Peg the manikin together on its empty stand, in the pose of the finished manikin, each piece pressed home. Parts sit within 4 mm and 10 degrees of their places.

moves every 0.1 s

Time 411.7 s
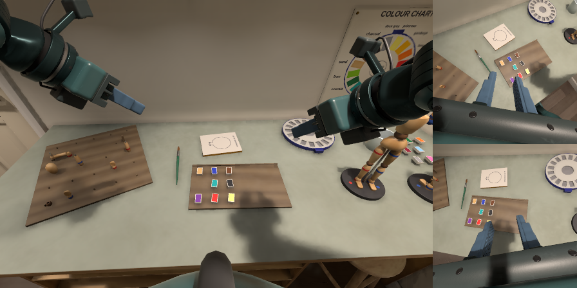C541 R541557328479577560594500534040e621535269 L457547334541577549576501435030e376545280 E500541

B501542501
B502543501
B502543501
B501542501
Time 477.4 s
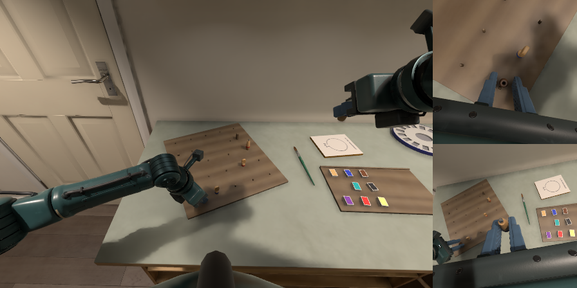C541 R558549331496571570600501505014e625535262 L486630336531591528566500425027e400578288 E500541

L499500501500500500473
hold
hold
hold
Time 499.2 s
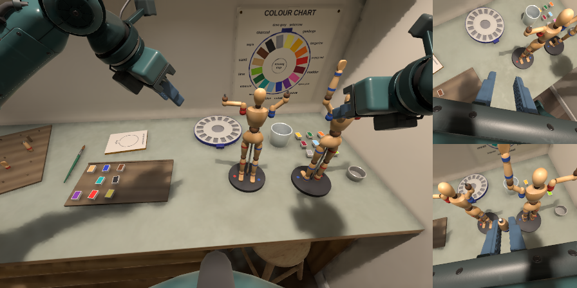C541 R558550331496571570600501505014e625535261 L473548343536582544577501436032e394541297 E500541

L474496486504496496500
L476496488504496496500
L478497488504497497503
L479498488503497497500
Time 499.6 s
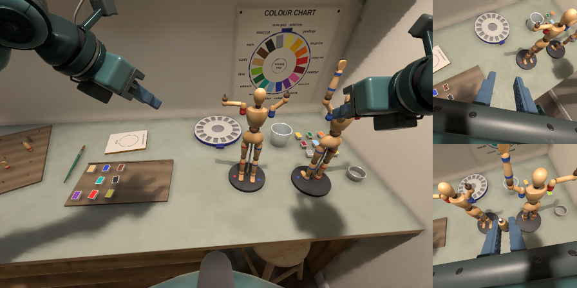C541 R558550331496571570600501505014e625535261 L463547338538577551580501440035e383543287 E500541

L481498489503497497500
L484498491503498498495
L491499495502499499500
hold
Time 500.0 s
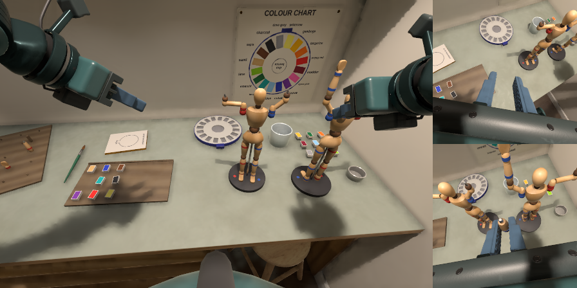C541 R558550331496571570600501505014e625535261 L458546335538574555582500443030e376544280 E500541

hold
hold
hold
R496498503
R491496506
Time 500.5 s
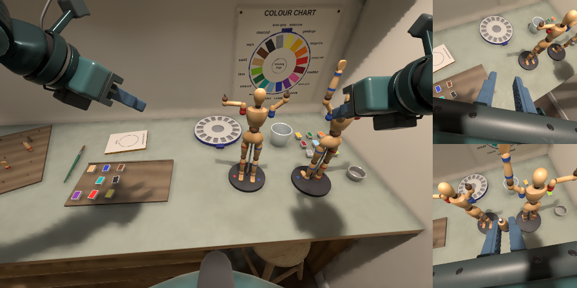C541 R558550332496571570600501505014e624535262 L458546335538574555582500443030e376544280 E500541

R489495508
R489495508500501500500 L499500500
R489495509
R487494510
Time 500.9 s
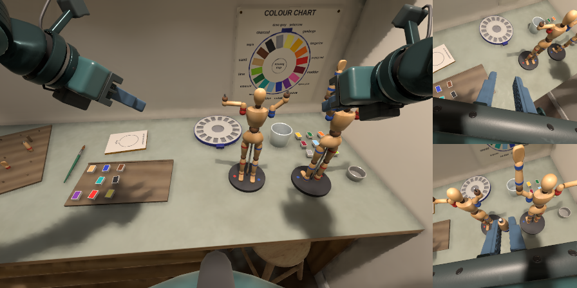C541 R553548335496571570600501504014e621534270 L457546335538574555582500443030e376544279 E500541

R486493511
R485491511
R484491512500501500500
R484492513
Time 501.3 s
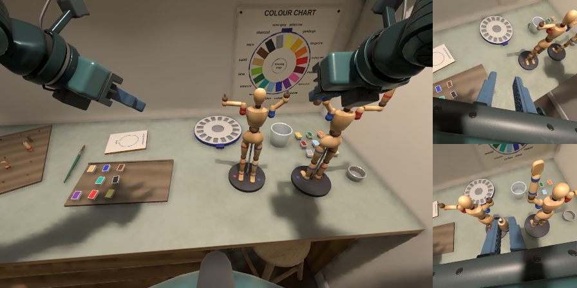C541 R547544340497571570600501504014e615532279 L457546335538574555582500443030e376544279 E500541

R485493515
R486494515
R488496516500500500500
R490498517
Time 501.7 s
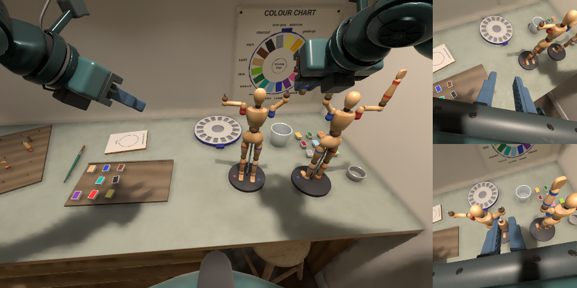C541 R541542346497572570600501503014e609531286 L457546335538574555582500443030e376544279 E500541

R493501518
R496504517
R499505516
R499505514
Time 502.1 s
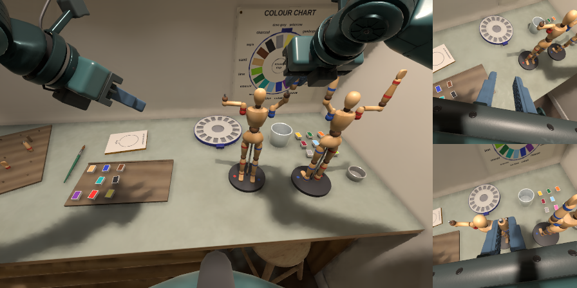C541 R539543353497572570600501503014e606531289 L457546335538574555582500443030e376544279 E500541

R499504513
R500504512
hold
R500501502
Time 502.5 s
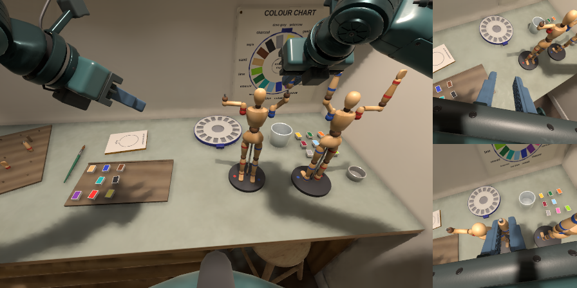C541 R539544358497572570600501503014e604533290 L457546335538574555582500443030e376544279 E500541

hold
hold
R500501500
R501502501
R501502501
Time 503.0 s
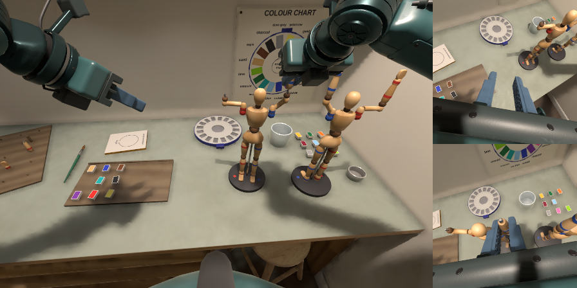C541 R539545358497571570600501503014e605533290 L457546335538574555582500443030e376544279 E500541

hold
R500501500
hold
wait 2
R499500500
